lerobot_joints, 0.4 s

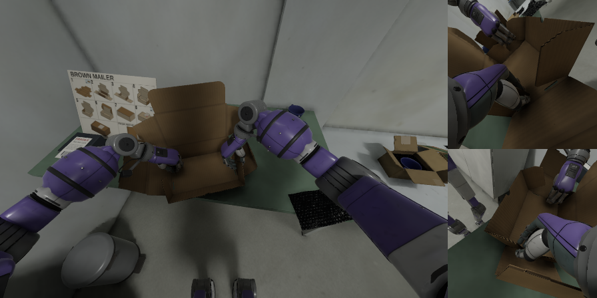R joints 68 19 -53 80 67 -93 -48, 455 -53 882, -10 -32 -94, -14 94 -31, 12, tips 15 33 125, 21 61 125, 4 60 125, -13 62 122. L joints 44 48 -37 92 80 -60 -62, 462 205 838, 14 2 -99, -21 98 0, 0, tips 21 -41 123, 20 -52 125, 8 -51 122, -11 -48 119. Torso joints 485. Base. Head 0 51. Camera 134 0 1371, 63 0 -77, 0 -100 0
{"right_j1.pos": 67.5, "right_j2.pos": 18.8, "right_j3.pos": -53.2, "right_j4.pos": 79.6, "right_j5.pos": 67.3, "right_j6.pos": -93.4, "right_j7.pos": -48.2, "right_grip.pos": 13, "right_thumb_x.pos": 15.3, "right_thumb_y.pos": 33.2, "right_thumb_z.pos": 124.5, "right_index_x.pos": 21.2, "right_index_y.pos": 60.9, "right_index_z.pos": 125.5, "right_middle_x.pos": 4.2, "right_middle_y.pos": 59.7, "right_middle_z.pos": 125.3, "right_ring_x.pos": -13.0, "right_ring_y.pos": 61.5, "right_ring_z.pos": 121.5, "left_j1.pos": 43.8, "left_j2.pos": 47.5, "left_j3.pos": -37.1, "left_j4.pos": 92.4, "left_j5.pos": 80.0, "left_j6.pos": -60.4, "left_j7.pos": -62.4, "left_grip.pos": 0, "left_thumb_x.pos": 21.3, "left_thumb_y.pos": -40.9, "left_thumb_z.pos": 122.8, "left_index_x.pos": 20.4, "left_index_y.pos": -52.4, "left_index_z.pos": 124.5, "left_middle_x.pos": 8.2, "left_middle_y.pos": -50.7, "left_middle_z.pos": 121.7, "left_ring_x.pos": -11.4, "left_ring_y.pos": -48.1, "left_ring_z.pos": 119.4, "t1.pos": 485.1, "forward.pos": 0.0, "left.pos": 0.0, "turn_left.pos": 0.0, "pan.pos": 0.0, "tilt.pos": 50.7}

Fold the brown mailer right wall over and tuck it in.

{"right_j1.pos": 67.3, "right_j2.pos": 18.9, "right_j3.pos": -53.3, "right_j4.pos": 79.5, "right_j5.pos": 67.0, "right_j6.pos": -93.0, "right_j7.pos": -48.4, "right_grip.pos": 2, "right_thumb_x.pos": 15.4, "right_thumb_y.pos": 39.9, "right_thumb_z.pos": 123.1, "right_index_x.pos": 20.7, "right_index_y.pos": 54.6, "right_index_z.pos": 124.1, "right_middle_x.pos": 4.3, "right_middle_y.pos": 56.2, "right_middle_z.pos": 124.3, "right_ring_x.pos": -13.0, "right_ring_y.pos": 55.6, "right_ring_z.pos": 121.6, "left_j1.pos": 43.8, "left_j2.pos": 47.4, "left_j3.pos": -37.2, "left_j4.pos": 91.9, "left_j5.pos": 80.0, "left_j6.pos": -60.4, "left_j7.pos": -62.6, "left_grip.pos": 0, "left_thumb_x.pos": 23.3, "left_thumb_y.pos": -70.8, "left_thumb_z.pos": 106.7, "left_index_x.pos": 19.1, "left_index_y.pos": -30.4, "left_index_z.pos": 113.1, "left_middle_x.pos": 5.1, "left_middle_y.pos": -40.5, "left_middle_z.pos": 115.8, "left_ring_x.pos": -11.3, "left_ring_y.pos": -47.8, "left_ring_z.pos": 119.3, "t1.pos": 485.0, "forward.pos": 0.0, "left.pos": 0.0, "turn_left.pos": 0.0, "pan.pos": 0.0, "tilt.pos": 50.7}
